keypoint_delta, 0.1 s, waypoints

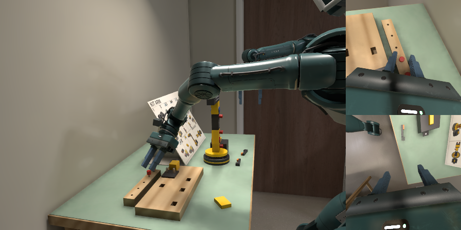R 350 183 1217, 0 100 0, -95 0 31, 74. L -101 338 871, -52 71 -47, -67 0 74, 33. Base. Camera 1164, -1 18 98, 100 5 0

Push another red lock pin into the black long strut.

R500500500500500501500500500 L500512500499500500500501501 B500500500
